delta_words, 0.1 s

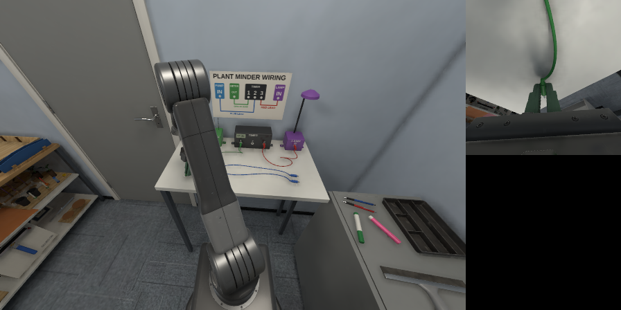R -224 596 562, -25 93 -26, 73 1 -68, 9. Base. Head 1 41. Camera 1506, 0 65 76, 100 0 0

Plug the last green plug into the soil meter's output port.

R right 11 up 11 away 13 cw 15 close 9 B500500500
